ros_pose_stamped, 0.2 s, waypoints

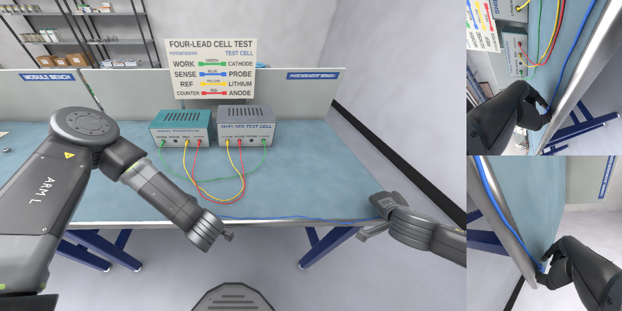R 358 -530 12, 4 -70 -71, 100 5 0, 14, tips 15 27 124, 15 67 125, 6 43 74, -10 40 66, -22 39 59. L 350 191 13, 0 71 -70, -100 -1 -1, 1, tips 15 -35 124, 16 -58 125, 6 -44 64, -10 -43 57, -22 -41 52. Base. Head 0 40. Camera 102 -3 522, 73 0 -68, 0 -100 0
right_pose: {position: {x: 0.3585, y: -0.5302, z: 0.0124}, orientation: {x: 0.638, y: 0.669, z: -0.262, w: 0.277}}
right_gripper: {position: 0.0138}
right_thumb: {thumb_x: 0.0147, thumb_y: 0.0265, thumb_z: 0.1245}
right_index: {index_x: 0.0148, index_y: 0.0673, index_z: 0.1252}
right_middle: {middle_x: 0.0065, middle_y: 0.0433, middle_z: 0.0741}
right_ring: {ring_x: -0.0099, ring_y: 0.0399, ring_z: 0.0658}
right_little: {little_x: -0.0215, little_y: 0.0390, little_z: 0.0591}
left_pose: {position: {x: 0.3504, y: 0.1906, z: 0.0130}, orientation: {x: -0.656, y: 0.649, z: 0.271, w: 0.273}}
left_gripper: {position: 0.0011}
left_thumb: {thumb_x: 0.0149, thumb_y: -0.0351, thumb_z: 0.1241}
left_index: {index_x: 0.0158, index_y: -0.0582, index_z: 0.1253}
left_middle: {middle_x: 0.0061, middle_y: -0.0442, middle_z: 0.0638}
left_ring: {ring_x: -0.0100, ring_y: -0.0426, ring_z: 0.0566}
left_little: {little_x: -0.0216, little_y: -0.0412, little_z: 0.0518}
base: {forward: 0.0000, left: 0.0000, turn_left: 0.000}
head: {pan: -0.002, tilt: 0.699}

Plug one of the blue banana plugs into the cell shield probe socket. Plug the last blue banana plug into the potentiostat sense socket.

right_pose: {position: {x: 0.3546, y: -0.5300, z: 0.0123}, orientation: {x: 0.613, y: 0.692, z: -0.246, w: 0.292}}
right_gripper: {position: 0.0135}
right_thumb: {thumb_x: 0.0146, thumb_y: 0.0265, thumb_z: 0.1243}
right_index: {index_x: 0.0145, index_y: 0.0673, index_z: 0.1253}
right_middle: {middle_x: 0.0063, middle_y: 0.0438, middle_z: 0.0735}
right_ring: {ring_x: -0.0099, ring_y: 0.0400, ring_z: 0.0661}
right_little: {little_x: -0.0213, little_y: 0.0392, little_z: 0.0591}
left_pose: {position: {x: 0.3501, y: 0.1906, z: 0.0126}, orientation: {x: -0.656, y: 0.649, z: 0.271, w: 0.274}}
left_gripper: {position: 0.0005}
left_thumb: {thumb_x: 0.0159, thumb_y: -0.0431, thumb_z: 0.1216}
left_index: {index_x: 0.0168, index_y: -0.0521, index_z: 0.1232}
left_middle: {middle_x: 0.0061, middle_y: -0.0452, middle_z: 0.0638}
left_ring: {ring_x: -0.0101, ring_y: -0.0429, ring_z: 0.0564}
left_little: {little_x: -0.0210, little_y: -0.0407, little_z: 0.0519}
